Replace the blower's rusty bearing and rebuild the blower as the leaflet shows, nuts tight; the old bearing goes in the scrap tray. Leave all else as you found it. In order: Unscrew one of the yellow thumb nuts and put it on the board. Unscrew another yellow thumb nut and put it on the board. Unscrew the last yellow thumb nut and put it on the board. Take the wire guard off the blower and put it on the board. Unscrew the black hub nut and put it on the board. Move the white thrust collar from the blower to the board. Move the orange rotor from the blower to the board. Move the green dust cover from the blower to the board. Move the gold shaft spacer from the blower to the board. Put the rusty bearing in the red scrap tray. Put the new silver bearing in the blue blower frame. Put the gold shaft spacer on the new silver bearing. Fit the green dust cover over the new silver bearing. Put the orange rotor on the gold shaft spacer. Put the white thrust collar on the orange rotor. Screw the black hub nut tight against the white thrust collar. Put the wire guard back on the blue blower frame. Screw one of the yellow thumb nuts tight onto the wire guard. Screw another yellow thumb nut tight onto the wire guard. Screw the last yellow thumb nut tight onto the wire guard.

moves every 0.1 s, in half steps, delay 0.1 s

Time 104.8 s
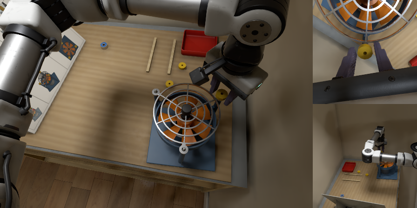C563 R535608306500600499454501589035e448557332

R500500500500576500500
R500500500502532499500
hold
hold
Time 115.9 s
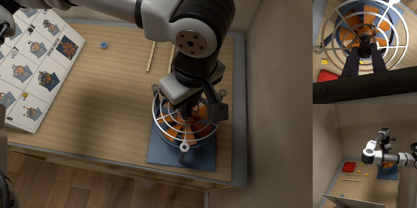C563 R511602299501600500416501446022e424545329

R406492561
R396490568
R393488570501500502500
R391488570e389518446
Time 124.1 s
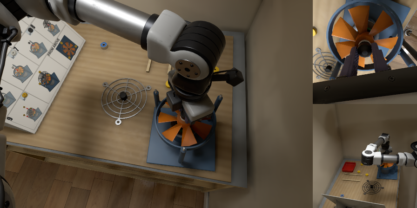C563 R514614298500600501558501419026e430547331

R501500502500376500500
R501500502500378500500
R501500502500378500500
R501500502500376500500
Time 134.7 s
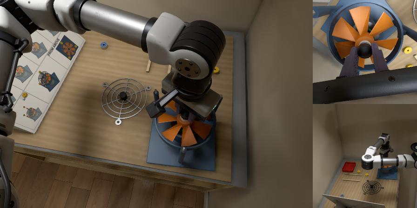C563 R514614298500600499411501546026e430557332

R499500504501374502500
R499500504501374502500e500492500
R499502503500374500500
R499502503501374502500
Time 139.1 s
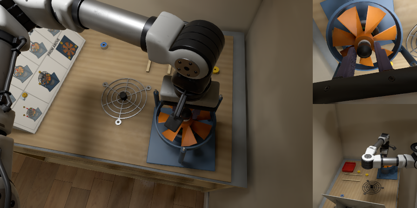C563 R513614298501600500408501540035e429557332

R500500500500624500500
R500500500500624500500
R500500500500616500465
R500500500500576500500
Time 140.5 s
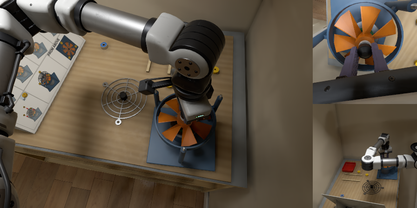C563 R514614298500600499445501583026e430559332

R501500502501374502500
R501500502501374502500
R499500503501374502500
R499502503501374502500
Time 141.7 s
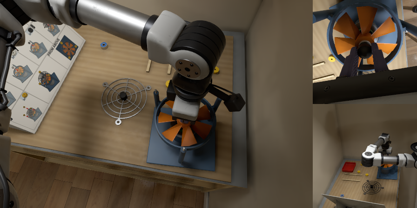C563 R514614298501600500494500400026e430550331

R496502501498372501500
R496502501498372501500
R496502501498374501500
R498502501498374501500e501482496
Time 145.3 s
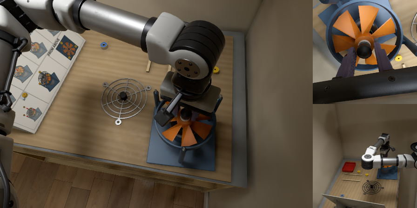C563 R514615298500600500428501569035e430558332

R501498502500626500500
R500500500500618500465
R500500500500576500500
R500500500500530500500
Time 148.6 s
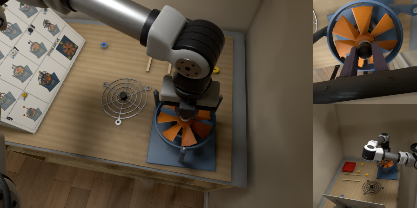C563 R514614298500600500600500499026e430537328

R499494503
R500492500
hold
R500498500
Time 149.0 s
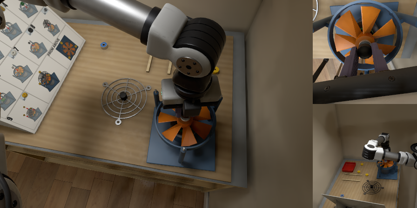C563 R514613298499600500600501505026e430537328

hold
hold
R501484502
R502472506
R504478526
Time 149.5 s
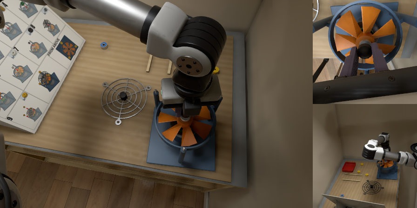C563 R514611298499600500600501505026e430535327

R506498551
R510518581
R513534601
R515546613
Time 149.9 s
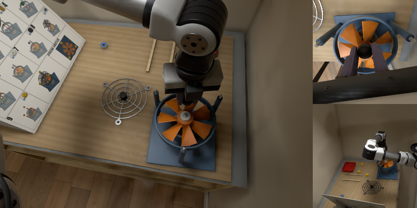C563 R515612310499600500600501505026e428539328

R515556615
R519568612
R518580604
R512596585
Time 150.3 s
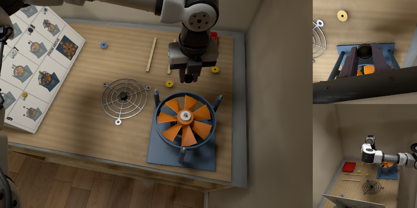C563 R519624333499600499600501505026e431548331

R507606565
R502598537
R501578516
R499552504
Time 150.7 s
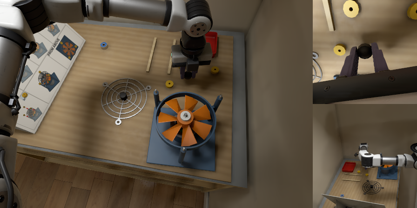C563 R520643344499600500600501505026e435559332

R498534501500500500518
R500516500
hold
hold
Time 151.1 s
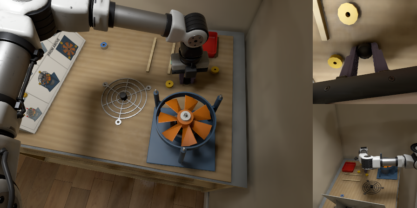C563 R520649345499600500600501505026e435562332

hold
hold
hold
hold
R500472500
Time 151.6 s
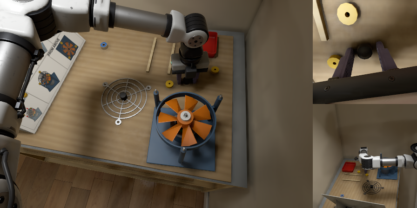C563 R520649345499600500600501505044e435562332

R499440498
R499406485
R499390465
R494390432e473440490
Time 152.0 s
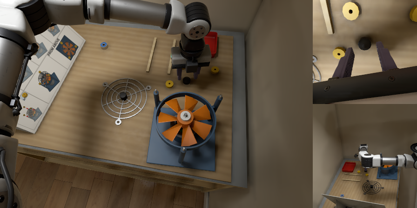C563 R520633341499600500600501505044e433552332

R488402407
R483424387
R484440377
R483452368
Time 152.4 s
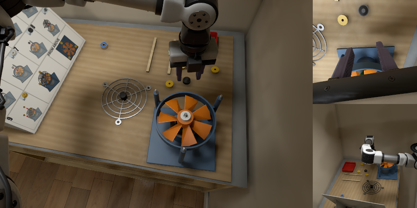C563 R517618324499600500600501505044e428541329

R485460372
R487476397
R490490427
R496498461
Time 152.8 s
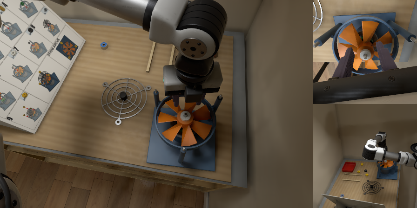C563 R514610300499600500600501505044e430535327

hold
hold
hold
R500516500
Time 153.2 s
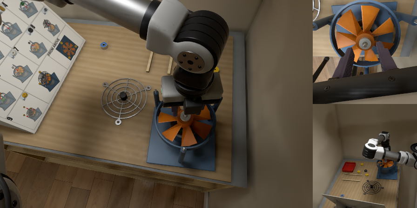C563 R514610298499600500600501505044e430535327

R500532500
R500536500
R500530500
R500518500
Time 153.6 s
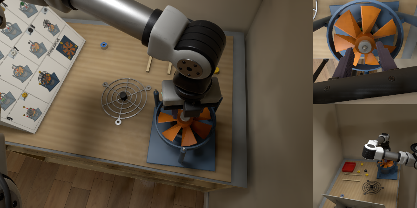C563 R514616298499600500600501505044e431538328

hold
hold
R500500500499500498460
R500500500500500500460
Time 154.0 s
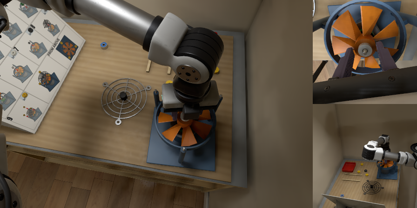C563 R514618298499600500600501505044e431538328

R500500500500500500460
R501500502500500500465
hold
R500500500
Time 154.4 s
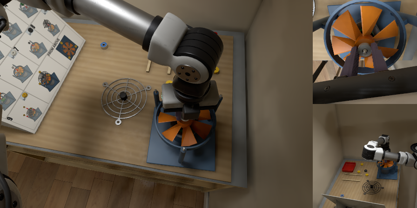C563 R514618298499600499600501505024e431538328

hold
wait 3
R503486501
R503472501
R502464499
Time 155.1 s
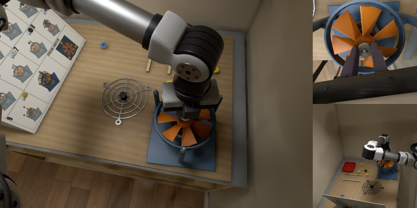C563 R514615298499600500600501505024e431537328

R502468499
R500480500
Re498502501
hold
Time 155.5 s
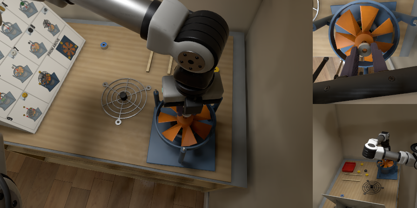C563 R514610298500600500600501505024e430535327

hold
hold
R504494513
R509490533
R517500564
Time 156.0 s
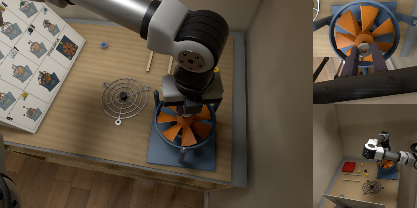C563 R514610299500600499600500505024e430536328

R522520592
R530538608
R534548615502498499500
R535554617
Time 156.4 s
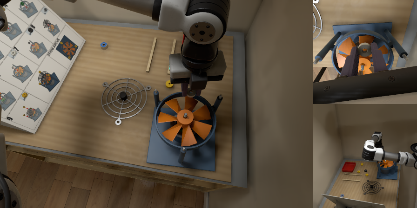C563 R520616321499600499600501505024e432542329

R534560619
R531566618
R527570613
R526576603
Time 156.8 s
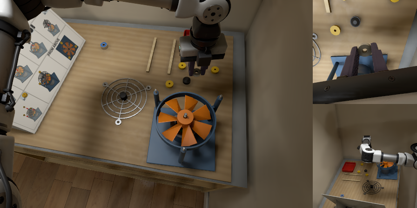C563 R526627341499600499600501506024e439552332

R526582590
R520582565
R513576538
R507556515
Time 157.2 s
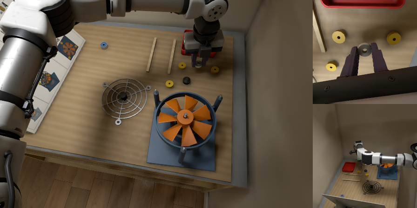C563 R530643358499600499600501506024e448563332

R505534503502502499520
R502516499
hold
hold
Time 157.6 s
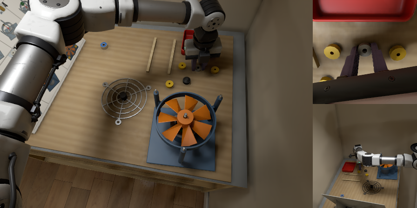C563 R531649358499600500600501505042e449565332

hold
hold
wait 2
R501472497500500500518
R501442489
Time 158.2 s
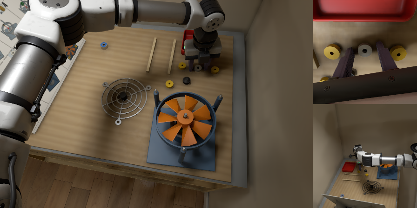C563 R531649358499600500600501505044e448565332

R493412466
R483404438e460442499
R473406414e448442496
R466420398
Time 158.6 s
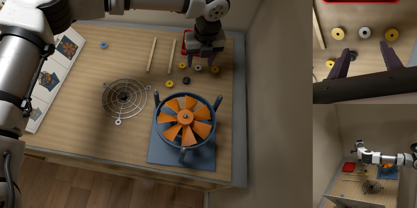C563 R529632350500600500600500505062e441553332

R464432386
R466442379
R466450374
R465456370
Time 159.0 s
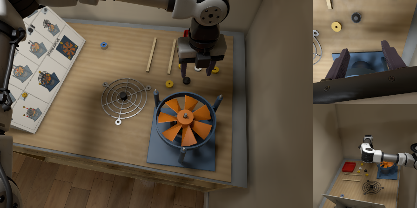C563 R522618327500600501600500505062e432543330

R466464372
R467474382
R475494411
R483508444
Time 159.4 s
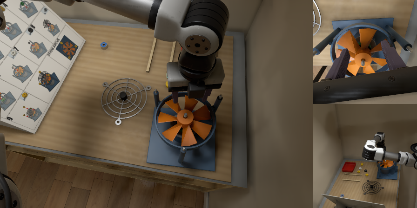C563 R515612303500600501600500505062e430536327

R493512473
hold
hold
hold
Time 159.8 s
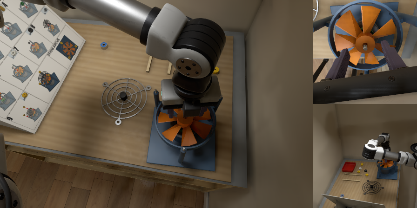C563 R513613298500600500600500505062e430536328

hold
R499516498
R499532498
R499538498
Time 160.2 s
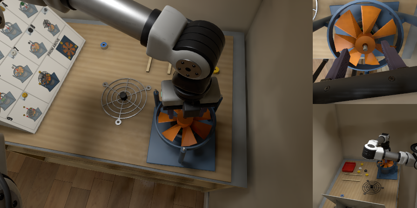C563 R513617298499600500600501505062e431537328

R500530500
R500518500
hold
hold
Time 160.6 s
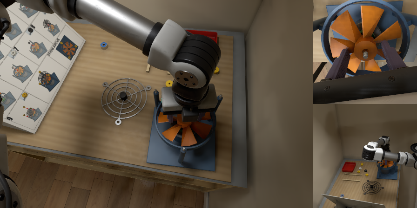C563 R513621298499600500600501505062e432539329

R500500500500500500460
R500500500500500500460
R500500500500500500460
hold
R500498500500500500460
R500500500500500500460
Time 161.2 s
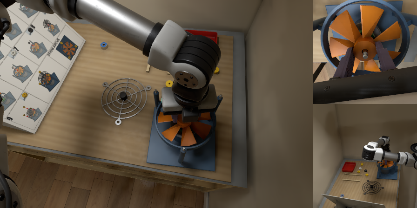C563 R514621297500600500600500505040e432539329

R500500500500500500490
R500500500500500500490
R498500501500500500490
Re498504501
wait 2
